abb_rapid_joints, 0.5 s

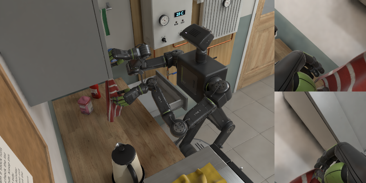R joints 85 15 -41 108 -1 -103 28, 565 -125 1390, 75 -29 -59, 63 6 77, 0, tips 16 45 122, 22 57 125, 4 56 124, -13 52 122, -27 54 109. L joints 67 7 -62 108 -4 -92 140, 565 -74 1211, 70 -67 -27, -69 -72 -1, 31, tips 15 -24 124, 21 -70 126, 4 -70 125, -13 -70 122, -28 -72 110. Torso joints 465. Base. Camera 798 879 2002, -28 -73 -62, -90 43 -9
T_ROB_R: MoveAbsJ [85.3,14.5,-40.9,108.0,-0.5,-102.8,28.5], vmax, fine, tool0;
T_ROB_R: g_MoveTo 0.0;
T_ROB_R: Set_thumb [15.8,44.6,121.8];
T_ROB_R: Set_index [21.6,56.9,124.8];
T_ROB_R: Set_middle [3.7,55.5,123.8];
T_ROB_R: Set_ring [-12.6,52.3,121.7];
T_ROB_R: Set_little [-27.4,54.1,109.4];
T_ROB_L: MoveAbsJ [67.1,7.2,-61.7,108.2,-3.5,-91.6,140.3], vmax, fine, tool0;
T_ROB_L: g_MoveTo 31.3;
T_ROB_L: Set_thumb [14.8,-23.7,124.2];
T_ROB_L: Set_index [21.1,-69.9,125.6];
T_ROB_L: Set_middle [3.9,-70.1,125.1];
T_ROB_L: Set_ring [-12.6,-70.3,122.0];
T_ROB_L: Set_little [-28.0,-72.1,109.6];
Set_torso [465.5];
Set_base [0.0,0.0,0.0];

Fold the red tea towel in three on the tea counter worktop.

T_ROB_R: Set_thumb [17.2,56.3,116.8];
T_ROB_R: Set_index [20.4,48.0,121.1];
T_ROB_R: Set_middle [3.9,52.9,122.6];
T_ROB_R: Set_ring [-12.6,52.2,121.7];
T_ROB_R: Set_little [-27.5,54.0,109.4];
T_ROB_L: MoveAbsJ [67.6,6.1,-61.6,106.6,-3.6,-91.3,140.1], vmax, fine, tool0;
T_ROB_L: g_MoveTo 31.5;
T_ROB_L: Set_thumb [15.0,-23.4,124.9];
T_ROB_L: Set_index [21.1,-69.5,125.5];
T_ROB_L: Set_middle [3.9,-70.2,125.1];
T_ROB_L: Set_ring [-12.6,-70.3,121.9];
T_ROB_L: Set_little [-27.9,-72.3,109.7];
